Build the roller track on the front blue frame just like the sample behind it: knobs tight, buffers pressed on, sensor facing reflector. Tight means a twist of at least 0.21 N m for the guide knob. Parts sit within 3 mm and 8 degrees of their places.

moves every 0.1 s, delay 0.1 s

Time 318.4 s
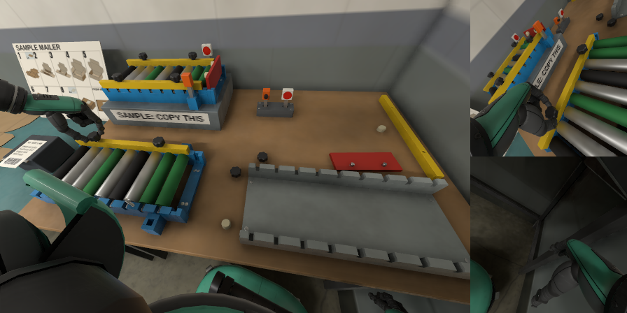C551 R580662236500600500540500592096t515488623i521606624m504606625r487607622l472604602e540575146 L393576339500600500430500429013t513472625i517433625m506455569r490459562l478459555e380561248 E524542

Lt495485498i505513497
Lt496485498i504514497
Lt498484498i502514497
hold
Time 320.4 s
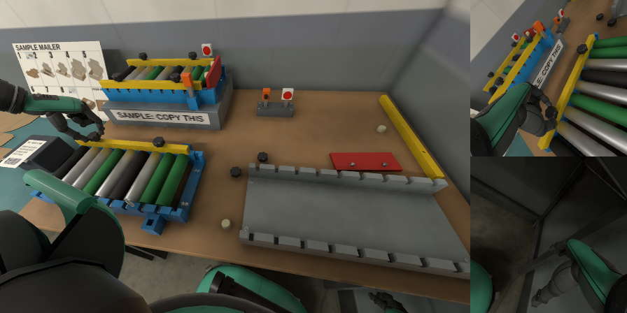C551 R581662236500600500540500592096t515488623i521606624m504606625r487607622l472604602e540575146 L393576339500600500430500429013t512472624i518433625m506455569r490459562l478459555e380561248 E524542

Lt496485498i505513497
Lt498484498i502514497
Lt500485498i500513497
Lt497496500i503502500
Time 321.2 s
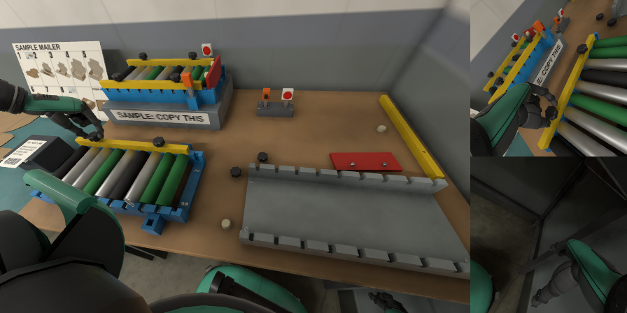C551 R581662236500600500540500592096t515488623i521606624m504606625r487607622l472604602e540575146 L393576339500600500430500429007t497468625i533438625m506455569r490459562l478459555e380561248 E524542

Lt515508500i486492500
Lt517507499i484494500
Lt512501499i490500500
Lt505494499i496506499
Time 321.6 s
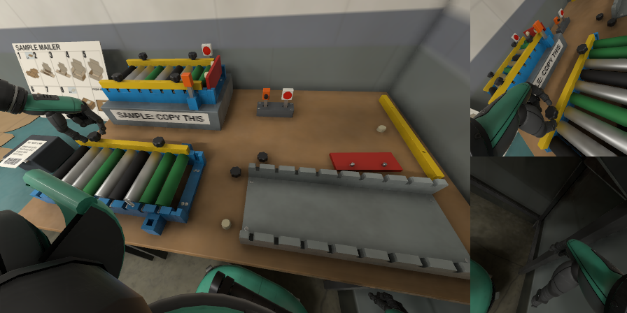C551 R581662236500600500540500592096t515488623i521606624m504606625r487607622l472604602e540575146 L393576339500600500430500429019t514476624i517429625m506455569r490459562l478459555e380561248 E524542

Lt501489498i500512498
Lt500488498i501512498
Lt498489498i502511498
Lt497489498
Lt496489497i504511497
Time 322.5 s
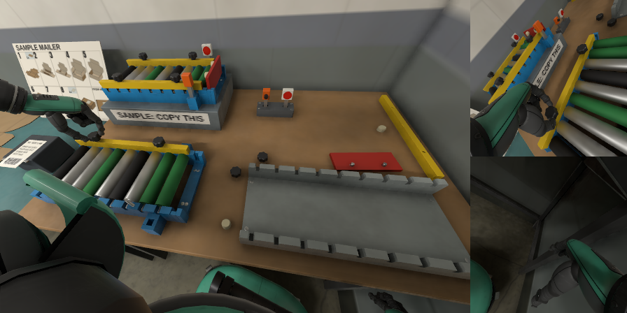C551 R581662236500600500540500592096t515488623i521606624m504606625r487607622l472604602e540575146 L393576339500600500430500429012t510472624i521434625m506455569r490459562l478459555e380561248 E524542

Lt499484498
Lt501485498i499512497
Lt496498500i503500500
Lt495500500i505498500
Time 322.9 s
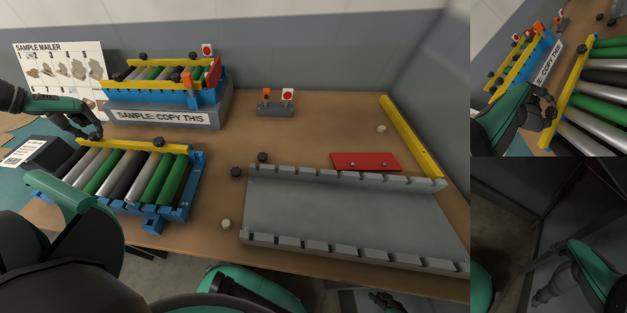C551 R581662236500600500540500592096t515488623i521606624m504606625r487607622l472604602e540575146 L393576339499600500430500429005t502467625i529439625m506455569r490459562l478459555e380561249 E524542

Lt497502500i503496500
Lt504505500i496493500
L501500500t512508500i488492500
Lt517508499i484493500
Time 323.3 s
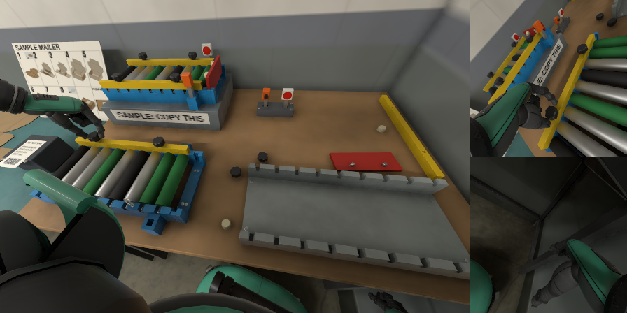C551 R581662236500600500540500592096t515488623i521606624m504606625r487607622l472604602e540575146 L393576339500600500430500429009t499469625i531435625m506455569r490459562l478459555e380561248 E524542

Lt514504499i488498500
Lt508497498i494504499
Lt503490498i499510498
Lt501487498i501513498
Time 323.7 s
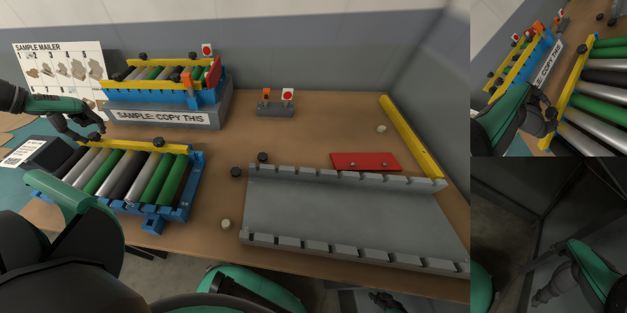C551 R581662236500600500540500592096t515488623i521606624m504606625r487607622l472604602e540575146 L393576339500600500430500429017t516475624i515430625m506455569r490459562l478459555e380561248 E524542

Lt498488498
Lt497489498i502511498
Lt496489498i503511497
Lt495488498i504511497
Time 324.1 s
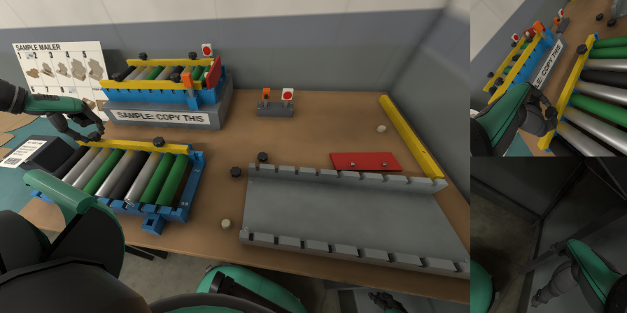C551 R580662236500600500540500592096t515488623i521606624m504606625r487607622l472604602e540575146 L393576339500600500430500429014t515473624i515433625m506455569r490459562l478459555e380561248 E524542

Lt495486498i506512497
Lt495485497i506512497
Lt496484497i504513497
Lt498484498i502513497
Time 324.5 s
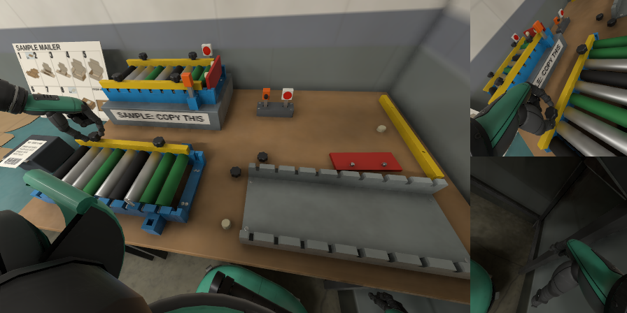C551 R581662236500600500540500592096t515488623i521606624m504606625r487607622l472604602e540575146 L393576339500600500430500429011t508471625i523436625m506455569r490459562l478459555e380561248 E524542

Li500512497
Lt496496500i503501500
Lt495499499i504498500
Lt496500499i504497500
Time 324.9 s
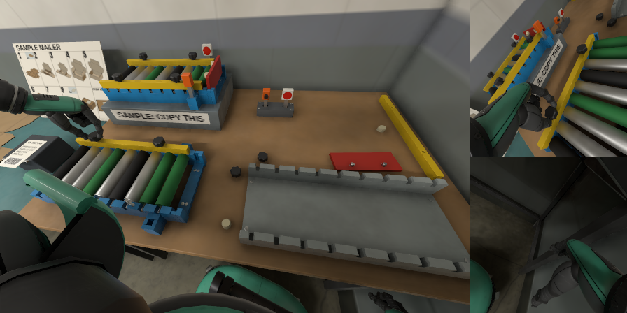C550 R581662236500600500540500592096t515488623i521606624m504606625r487607622l472604602e540575146 L393576339499600500430500429006t501468625i529440625m506455569r490459562l478459555e380561249 E524542

Lt501503500i499494500
Lt509507500i491492500
Lt516508500i485492500
Lt517506500i486495500
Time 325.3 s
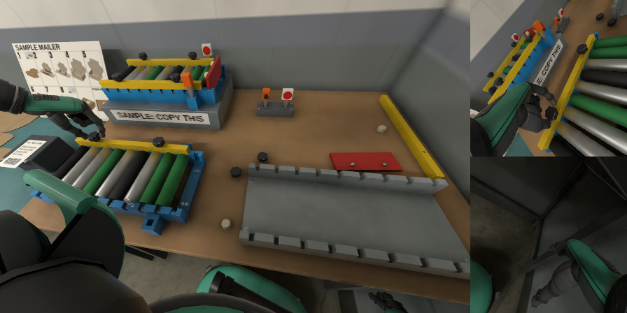C551 R581662236500600500540500592096t515488623i521606624m504606625r487607622l472604602e540575146 L393576339500600500430500429012t501471625i529433625m506455569r490459562l478459555e380561248 E524542

Lt511499499i492501499
Lt504492499i497508499
Lt501488498i500512498
Lt498488498i501512498
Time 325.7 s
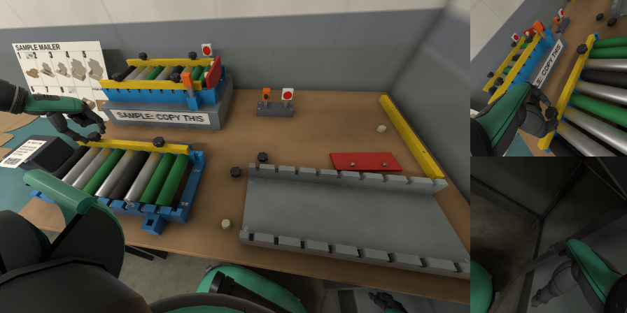C551 R581662236500600500540500592096t515488623i521606624m504606625r487607622l472604602e540575146 L393576339500600500430500429016t516474624i515432624m506455569r490459562l478459555e380561248 E524542

L500500500
Lt497489498i503511498
Lt496488497i505511497
Lt495487497i506512497
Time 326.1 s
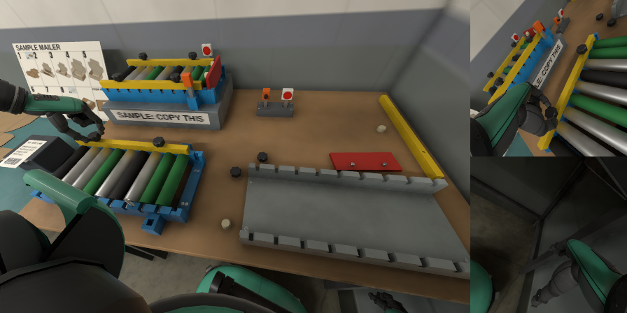C551 R580662236500600500540500592096t515488623i521606624m504606625r487607622l472604602e540575146 L393576339500600500430500429013t515473625i516433625m506455569r490459562l478459555e380561248 E524542

Lt494486497i505512497
Lt495485498i504513497
Lt497484498i503513497
Lt499484498i501513497
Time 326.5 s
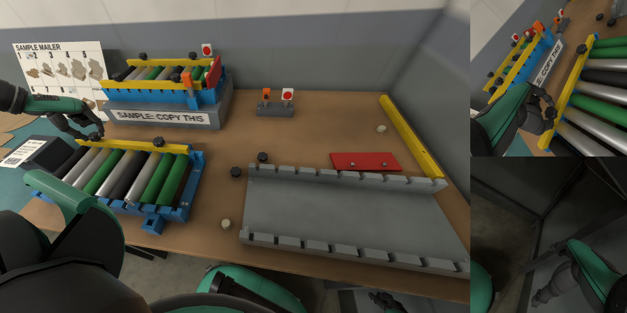C551 R581662236500600500540500592096t515488623i521606624m504606625r487607622l472604602e540575146 L393576339500600500430500429010t505471625i526437625m506455569r490459562l478459555e380562248 E524542

Lt496495499i503503500
Lt496498499i504499500
Lt495500500i504498500
Lt499502500i501496500
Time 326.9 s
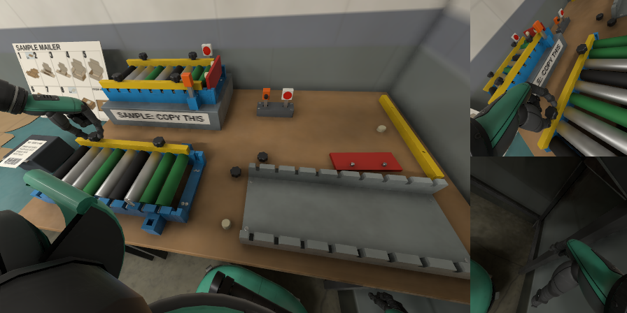C551 R581662236500600500540500592096t515488623i521606624m504606625r487607622l472604602e540575146 L393576339499600500430500429006t499468624i531439625m506455569r490459562l478459555e380561248 E524542

Lt506506500i494493500
Lt514508500i487491500
Lt517507500i484493500
Lt513502500i489498500
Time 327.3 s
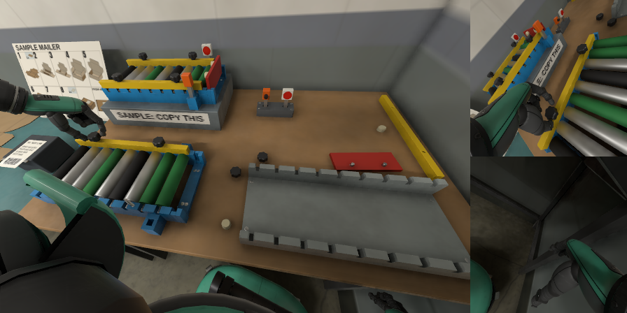C551 R581662236500600500540500592096t515488623i521606624m504606625r487607622l472604602e540575146 L393576339500600500430500429017t507474625i523430625m506455569r490459562l478459555e380561248 E524542

Lt507495499i495505499
Lt502489498i500511498
Lt500487497i501513498
Lt498489498
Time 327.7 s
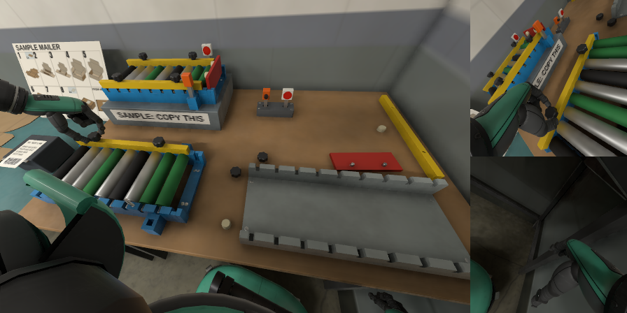C551 R581662236500600500540500592096t515488623i521606624m504606625r487607622l472604602e540575146 L393576339500600500430500429014t516473624i515433625m506455569r490459562l478459555e380561248 E524542

Lt497489498i502511498
Lt496489497i504511497
Lt495488497i505512497
Lt494487497i505512497
Lt495485498i505513497
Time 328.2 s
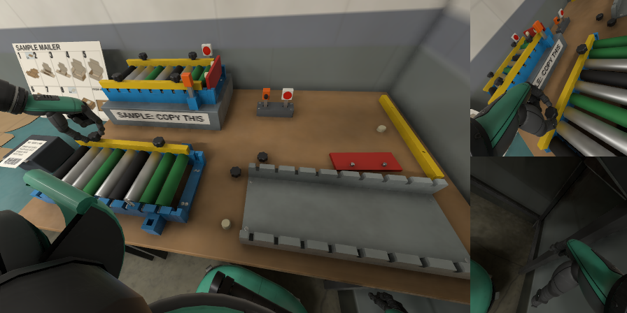C551 R581662236500600500540500592096t515488623i521606624m504606625r487607622l472604602e540575146 L393576339500600500430500429013t513472624i519434625m506455569r490459562l478459555e380562248 E524542

Lt496484498i504513497
Lt498484498i502513497
Lt501484498i500512497
Lt496497500i503501500
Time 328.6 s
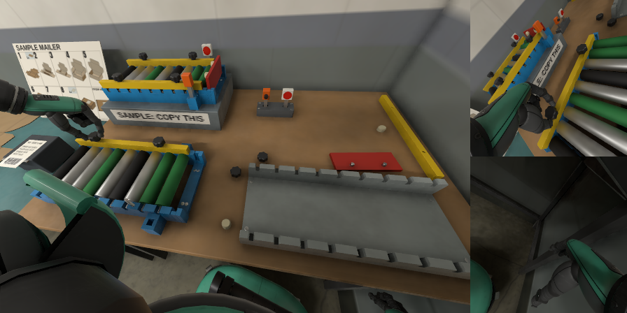C551 R581662236500600500540500592096t515488623i521606624m504606625r487607622l472604602e540575146 L393576339500600500430500429007t503469625i527438625m506455569r490459562l478459555e380562248 E524542

Lt495500500i505498500
Lt497501499i503497500
Lt503504499i498494500
Lt511508500i490492500
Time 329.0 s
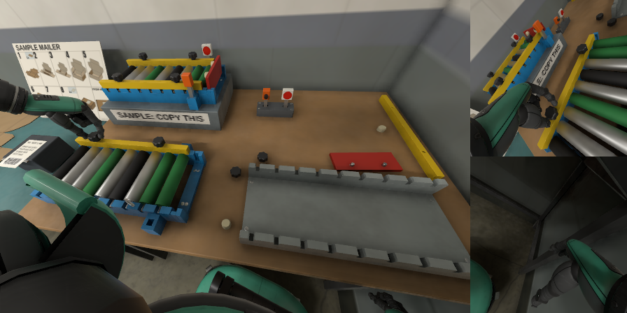C551 R581662236500600500540500592096t515488623i521606624m504606625r487607622l472604602e540575146 L393576339499600500430500429007t497468625i532438625m506455569r490459562l478459555e380561248 E524542

Lt517508500i484492500
Lt515504500i486496500
Lt509498499i492502499
Lt504492499i499509499
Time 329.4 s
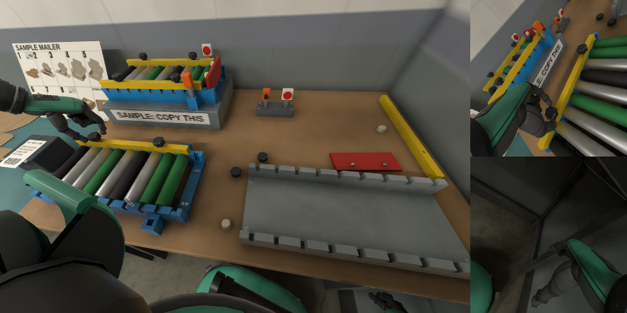C551 R581662236500600500540500592096t515488623i521606624m504606625r487607622l472604602e540575146 L393576339500600500430500429019t513476624i517429625m506455569r490459562l478459555e380561248 E524542

Lt501488498i501513498
Lt498489498i501512498
Lt498489498i502511498
Lt497489497i503511497
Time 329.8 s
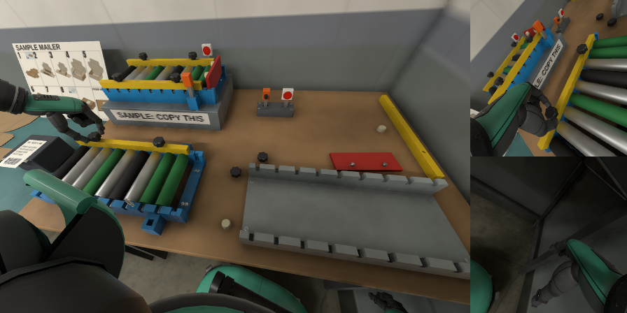C551 R581662236500600500540500592096t515488623i521606624m504606625r487607622l472604602e540575146 L393576339500600500430500429014t516473624i515433625m506455569r490459562l478459555e380561248 E524542

Lt496488497i505511497
Lt495487498i505512497
Lt495486498i505512497
Lt496485498i504513497
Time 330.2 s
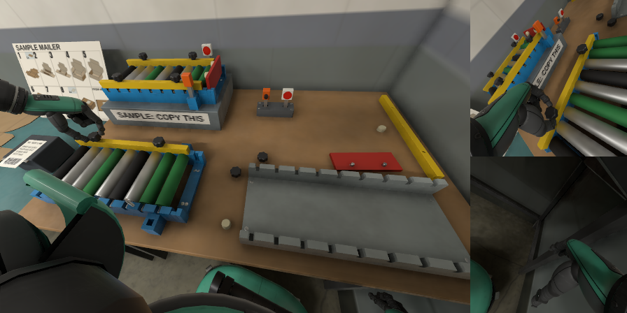C551 R581662236500600500540500592096t515488623i521606624m504606625r487607622l472604602e540575146 L393576339500600500430500429013t511472624i520434625m506455569r490459562l478459555e380561248 E524542

Lt498484498i503513497
Lt500484498i502513497
Lt496495500i503503500
Lt496498499i504499500
